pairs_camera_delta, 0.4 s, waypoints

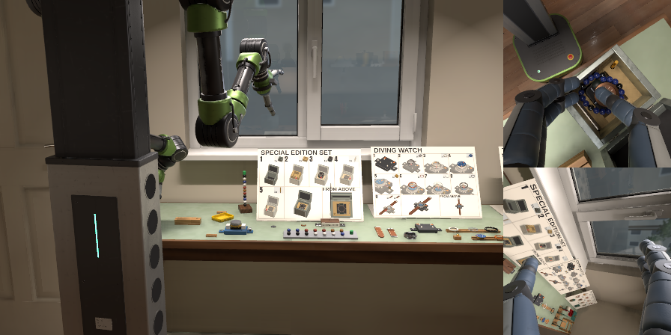R 84 -269 1868, 38 17 91, 14 -98 12, 126, tips 0 -75 146, 12 74 147, -12 74 147. L -392 136 1932, -27 95 -18, -74 -8 67, 20, tips 0 19 145, 12 -18 147, -12 -18 147. Base. Camera 656, -2 -98 -21

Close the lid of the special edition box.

R: position x=+0 y=+0 z=+0 thumb thumb_x=+0 thumb_y=+0 thumb_z=+0 index index_x=+0 index_y=+0 index_z=+0 middle middle_x=+0 middle_y=+0 middle_z=+0 | L: position x=-3 y=-24 z=-7 rotation rx=+3.9 ry=-5.2 rz=-4.0 grip=+42 thumb thumb_x=+0 thumb_y=+23 thumb_z=+0 index index_x=+0 index_y=-23 index_z=+0 middle middle_x=+0 middle_y=-24 middle_z=+0 | base forward=+0 left=+0 turn_left=+0.0
